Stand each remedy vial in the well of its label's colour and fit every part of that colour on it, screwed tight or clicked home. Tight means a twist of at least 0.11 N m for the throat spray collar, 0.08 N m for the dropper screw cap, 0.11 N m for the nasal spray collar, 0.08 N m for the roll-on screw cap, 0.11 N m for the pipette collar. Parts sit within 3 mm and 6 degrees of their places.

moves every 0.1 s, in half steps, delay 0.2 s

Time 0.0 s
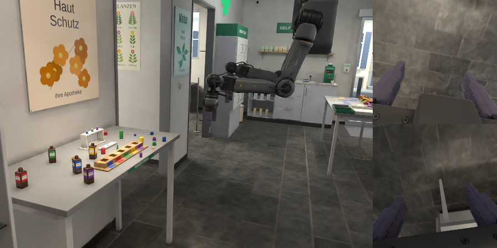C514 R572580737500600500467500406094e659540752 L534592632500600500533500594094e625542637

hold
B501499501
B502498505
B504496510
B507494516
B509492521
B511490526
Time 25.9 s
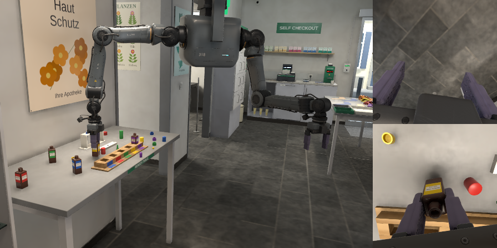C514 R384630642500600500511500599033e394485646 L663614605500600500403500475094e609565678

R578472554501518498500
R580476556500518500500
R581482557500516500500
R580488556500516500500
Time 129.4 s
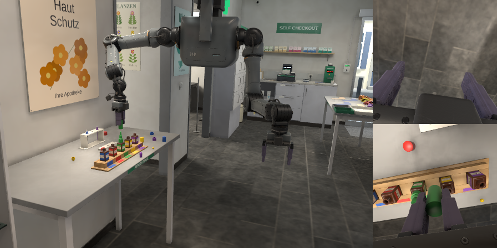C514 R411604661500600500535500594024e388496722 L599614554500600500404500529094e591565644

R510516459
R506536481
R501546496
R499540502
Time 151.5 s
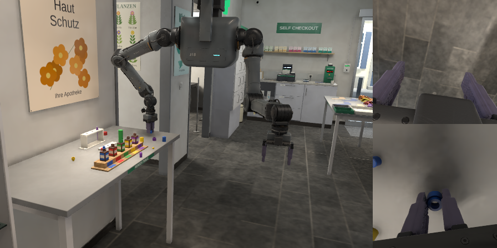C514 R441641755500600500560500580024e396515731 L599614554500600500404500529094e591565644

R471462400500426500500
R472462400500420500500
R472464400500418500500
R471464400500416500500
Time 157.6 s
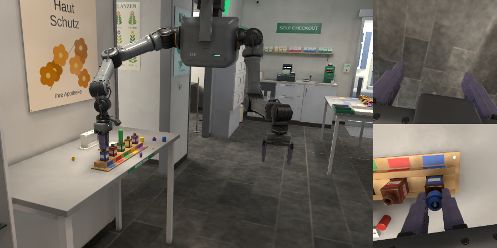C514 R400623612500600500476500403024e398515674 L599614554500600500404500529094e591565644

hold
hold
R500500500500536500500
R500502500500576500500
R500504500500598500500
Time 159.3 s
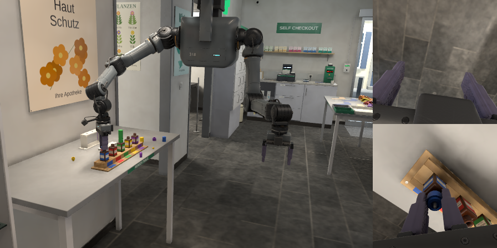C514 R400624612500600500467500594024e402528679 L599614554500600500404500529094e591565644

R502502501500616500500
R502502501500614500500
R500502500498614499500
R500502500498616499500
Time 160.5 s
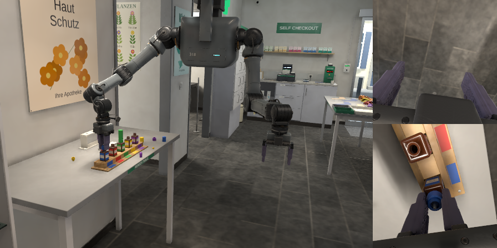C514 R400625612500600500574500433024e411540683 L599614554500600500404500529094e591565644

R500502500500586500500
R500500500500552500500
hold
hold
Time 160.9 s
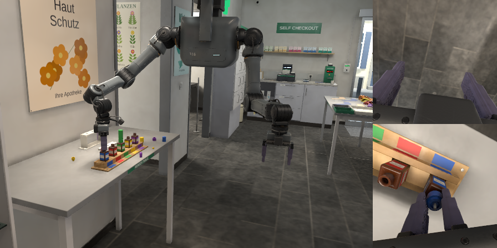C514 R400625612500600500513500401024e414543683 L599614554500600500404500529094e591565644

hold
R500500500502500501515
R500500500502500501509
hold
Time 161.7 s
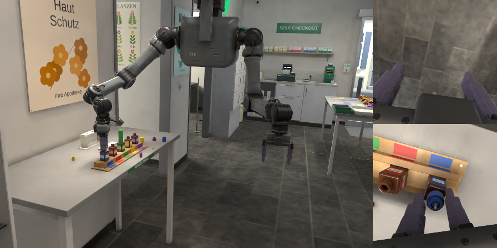C514 R400625612500600500510500400033e414543682 L599614554500600500404500529094e591565644

R500500500498448499500
R500500500498420499500
R498500499500404500500
R500498500500396500500
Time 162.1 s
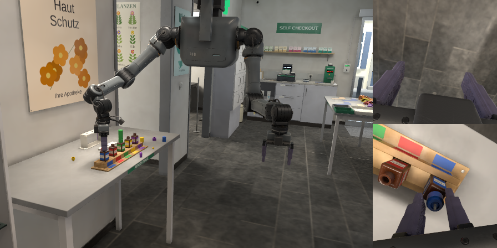C514 R400625612500600500536500407033e413542683 L599614554500600500404500529094e591565644

R499498502500392500500
R500500500500392500500
R498500499500392500500
R500500500500392500500
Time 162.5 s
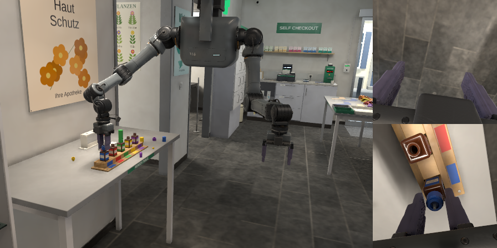C514 R400625612500600500592500460033e409538682 L599615554500600500404500529094e591565644

R500500500500392500500
R501500498500394500500
R500500500500394500500
R500498500500392500500
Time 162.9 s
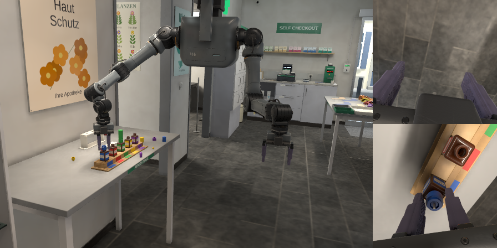C514 R400625612500600500587500549033e406533681 L599614554500600500404500529094e591565644

R498498499500392500500
R498500499500392500500
R500500500500392500500
R500500500500392500500
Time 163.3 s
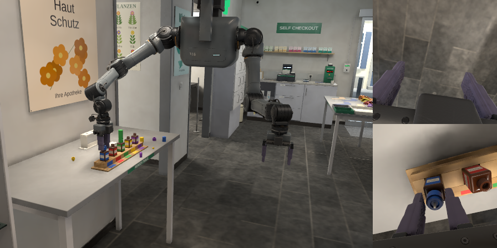C514 R400625612500600500523500597033e403529680 L599614554500600500404500529094e591565644

R500500500500392500500
R500498500500394500500
R500500500500392500500
R500500500500392500500
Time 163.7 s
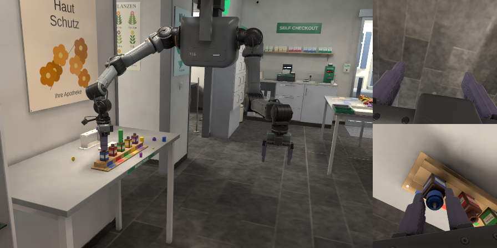C514 R400625612500600500452500588033e402526679 L599614554500600500404500529094e591565644

R500500500501394498500
R500500500500398500500
R500498500500408500500
R500498500500436500467
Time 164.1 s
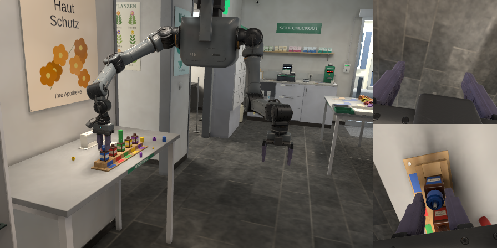C514 R400625612500600500401500516033e400522677 L599614554500600500404500529094e591565644

R500500500500472500500
hold
hold
R500500500500500500500
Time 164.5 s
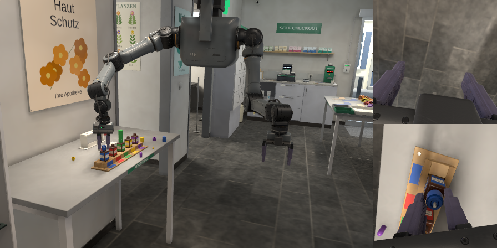C514 R400625612500600500401500487025e399520676 L599614554500600500404500529094e591565644

hold
R500500500500520500500
R500500500500556500500
R500500500500586500500
R500500500498604499500
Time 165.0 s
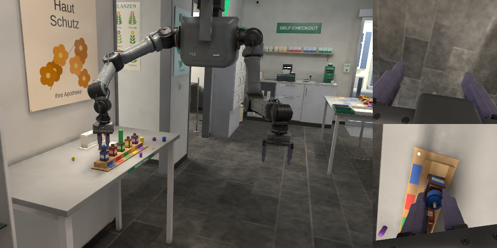C514 R400625612500600500400500493025e399521676 L599614554500600500404500529094e591565644

R500500500498614499500
R500500500500616500500
R501500498500616500500
R500500500500616500500
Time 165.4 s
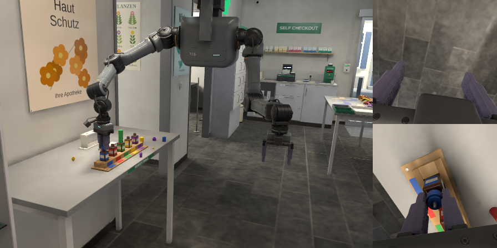C514 R400625612500600500423500563025e401524678 L599614554500600500404500529094e591565644

R500500500500616500500
R498500499500616500500
R500500500500616500500
R500500500500618500500
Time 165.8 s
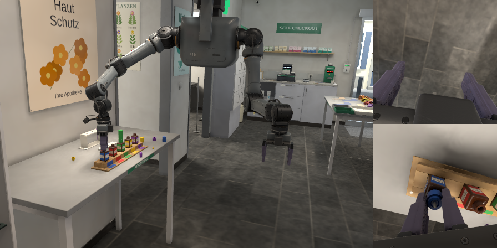C514 R400625612500600500500500600025e403528680 L599614554500600500404500529094e591565644

R500500500500616500500
R500500500500616500500
R500500500500616500500
R500500500500616500500
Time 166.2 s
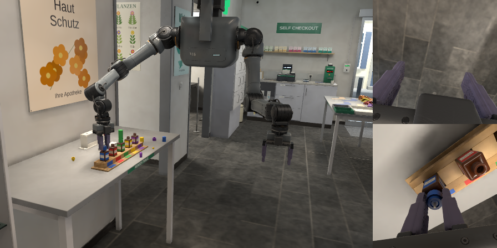C514 R400625612500600500584500554025e406534682 L599614554500600500404500529094e591565644

R499500502500616500500
R499500502500616500500
R500500500501618498500
R500500500501616498500
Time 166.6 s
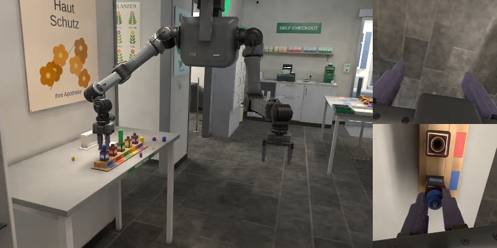C514 R400625612500600499595500468025e409538683 L599614554500600500404500529094e591565644

R500500500500616500500
R500500500502616501500
R500500500501610498500
R499500502500600500500
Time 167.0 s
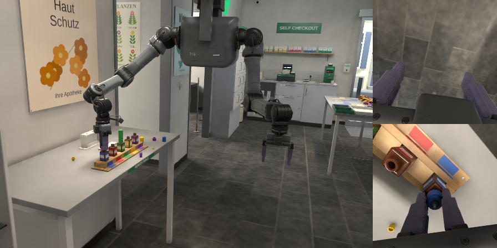C514 R400625612500600499545500411025e412541683 L599614554500600500404500529094e591565644

R502500501500570500500
R502500501500532500500
hold
R500500500
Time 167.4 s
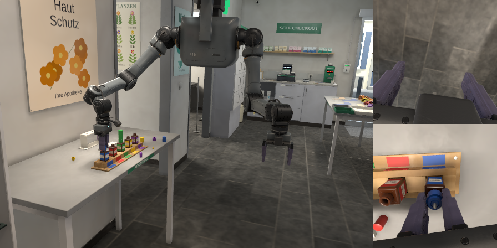C514 R400625612500600500475500403025e416545683 L599614554500600500404500529094e591565644

hold
R500500500500500500514
R500500500500500500508
hold
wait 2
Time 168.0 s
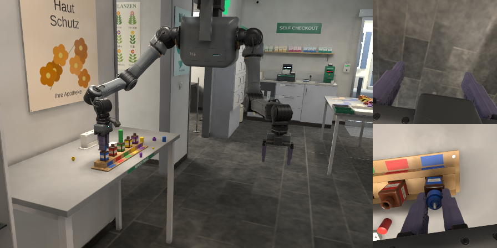C514 R400625612500600499472499404025e416545683 L599614554500600500404500529094e591565644

hold
R500500500500480500500
R500500500500448500500
R500498500500420500500
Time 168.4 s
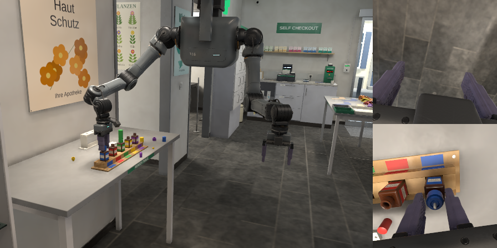C514 R400625612500600500474500403033e416545683 L599614554500600500404500529094e591565644

R500498500500402500500
R500500500500394500500
R500500500500392500500
R500500500500392500500
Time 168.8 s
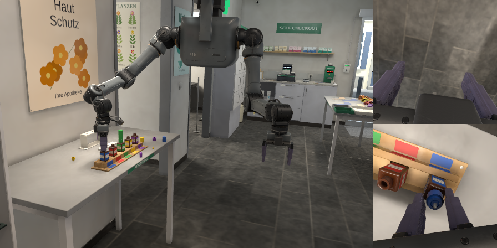C514 R400625612500600500527500404033e413542683 L599614554500600500404500529094e591565644

R498500501502392501500
R500498500500392500500
R500498500500392500500
R500500500500392500500
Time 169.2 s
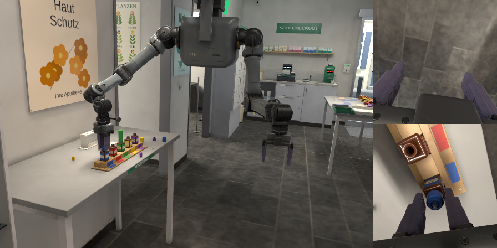C514 R400625612500600500589500455033e409538682 L599615554500600500404500529094e591565644

R500500500500392500500
R500500500500392500500
R500500500500390500500
R500498500500390500500
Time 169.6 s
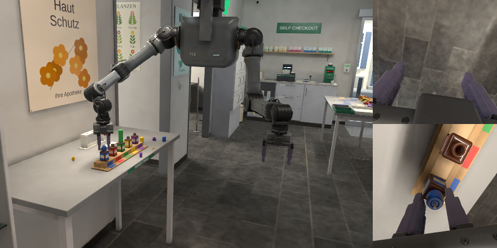C514 R400625612500600500589500545033e405533681 L599614554500600500404500529094e591565644

R500498500500392500500
R500500500500392500500
R500500500500392500500
R500500500500392500500
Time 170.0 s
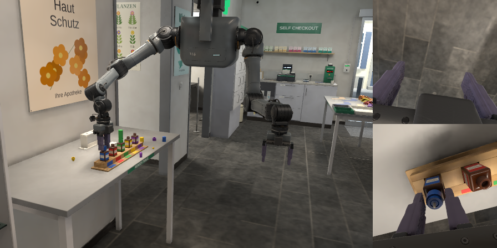C514 R400625612500600500527500596033e403529680 L599614554500600500404500529094e591565644

R500500500500392500500
R500500500500392500500
R500500500500390500500
R500498500500390500500
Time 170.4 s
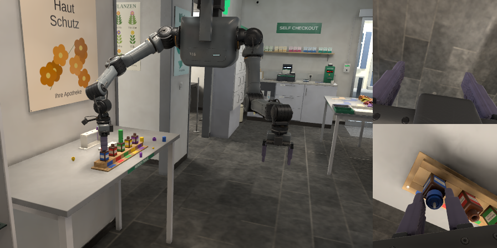C514 R400625612500600500447500585033e401525678 L599614554500600500404500529094e591565644

R498498499500392500500
R500500500500398500500
R500500500500408500500
R500500500500434500467
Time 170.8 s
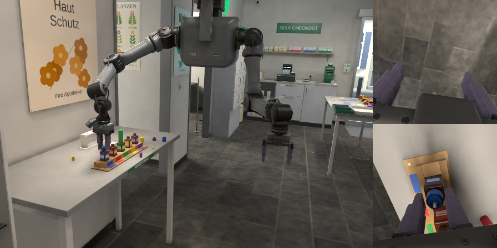C514 R400625612500600500404500528033e400522677 L599614554500600500404500529094e591565644

R500500500500472500500
hold
hold
R500500500500500500500
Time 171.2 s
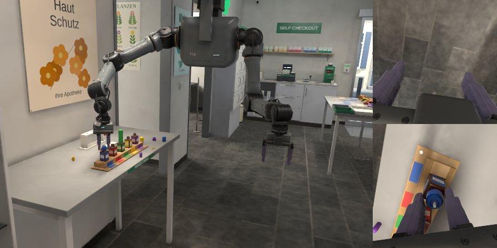C514 R400625612500600500402500479026e399520676 L599614554500600500404500529094e591565644

hold
R500500500500518500500
R500500500500552500500
R500500500500580500500
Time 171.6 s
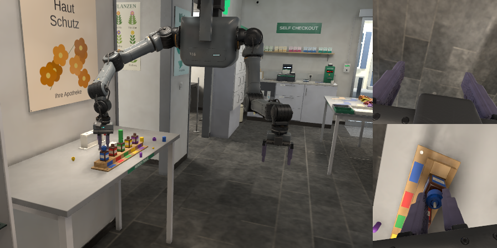C514 R400625612500600500402500481025e399520676 L599614554500600500404500529094e591565644

R500500500500598500500
R500500500498606499500
R500500500498610499500
R500500500500610500500
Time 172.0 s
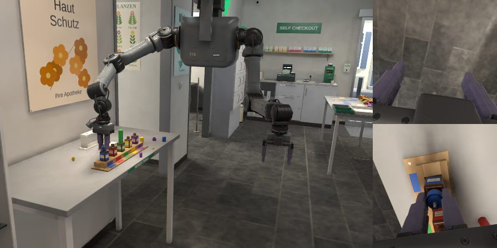C514 R400625612500600500410500543025e400523677 L599614554500600500404500529094e591565644

R501500498500610500500
R500500500500610500500
R498500499500610500500
R498500499500608500500
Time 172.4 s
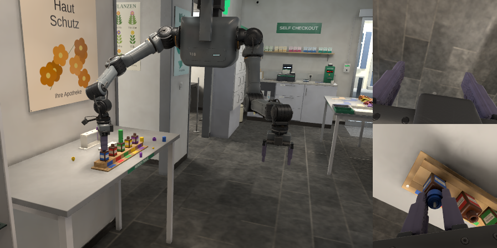C514 R400625612500600500483500598025e402528679 L599614554500600500404500529094e591565644

R500500500500608500500
R500500500500610500500
R500500500500610500500
R500500500500608500500
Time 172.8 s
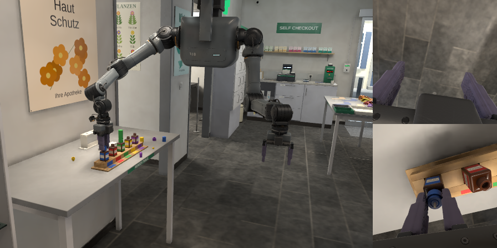C514 R400625612500600500553500585025e404530680 L599614554500600500404500529094e591565644

R500500500500608500500
R500500500500610500500
R500500500500610500500
R499500502500608500500
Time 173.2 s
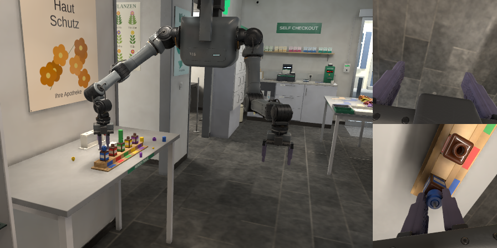C514 R400625612500600500598500518025e407535682 L599614554500600500404500529094e591565644

R499500502500608500500
R499500502501610498500
R500500500501610498500
R500500500502608501500
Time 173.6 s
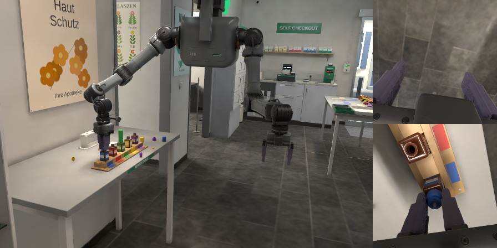C514 R400625612500600499572500431025e411540683 L599614554500600500404500529094e591565644

R500500500502608501500
R500500500500602500500
R499500502500592500500
R499500502500566500500
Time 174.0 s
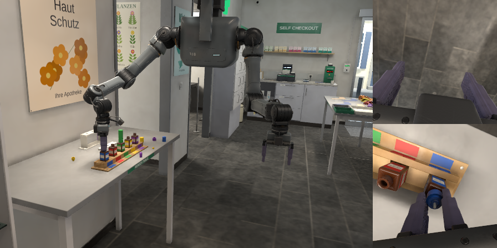C514 R400625612500600500509500400025e414543682 L599614554500600500404500529094e591565644

R499500502500530500500
hold
hold
R500500500502500501514
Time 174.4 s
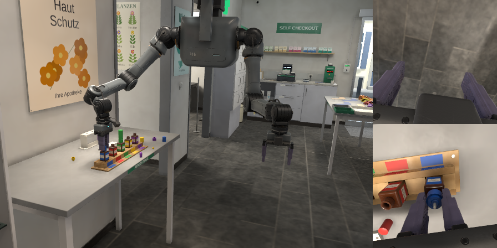C514 R400625612500600499470499405025e417545683 L599614554500600500404500529094e591565644

R500500500500500500508
hold
hold
hold
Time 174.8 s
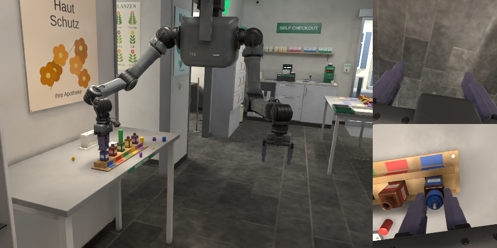C514 R400625612500600499470499405036e417546683 L599614554500600500404500529094e591565644

hold
R502500501502494501500
R502500501502464501500
R500500500500430500500
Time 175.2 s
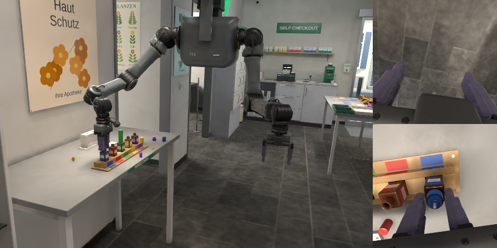C514 R400625612500600500470500404033e417545683 L599614554500600500404500529094e591565644

R498498499500404500500
R498498499500392500500
R500500500501386498500
R500500500501386498500
